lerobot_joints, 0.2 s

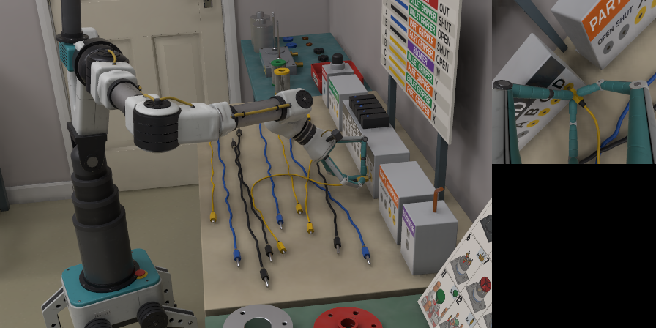R joints 87 92 -86 104 -130 50 36, 604 -602 34, 66 -35 -67, -72 -2 -69, 10, tips 0 -8 165, 12 5 168, -12 5 168. Torso joints 251. Base. Camera -250 -1906 877, 33 83 -45, 91 -40 -6
{"j1.pos": 87.0, "j2.pos": 92.3, "j3.pos": -86.5, "j4.pos": 104.3, "j5.pos": -130.2, "j6.pos": 49.9, "j7.pos": 35.7, "grip.pos": 6, "thumb_x.pos": 0.0, "thumb_y.pos": -8.0, "thumb_z.pos": 165.2, "index_x.pos": 12.3, "index_y.pos": 5.1, "index_z.pos": 167.9, "middle_x.pos": -11.8, "middle_y.pos": 4.6, "middle_z.pos": 168.2, "t1.pos": 251.1, "forward.pos": 0.0, "left.pos": 0.0, "turn_left.pos": 0.0}

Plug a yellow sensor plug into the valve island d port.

{"j1.pos": 86.9, "j2.pos": 92.3, "j3.pos": -86.6, "j4.pos": 104.4, "j5.pos": -130.9, "j6.pos": 49.5, "j7.pos": 36.3, "grip.pos": 0, "thumb_x.pos": 0.0, "thumb_y.pos": -8.0, "thumb_z.pos": 165.1, "index_x.pos": 4.5, "index_y.pos": 2.6, "index_z.pos": 164.0, "middle_x.pos": -3.8, "middle_y.pos": 3.3, "middle_z.pos": 164.1, "t1.pos": 251.1, "forward.pos": 0.0, "left.pos": 0.1, "turn_left.pos": 0.0}
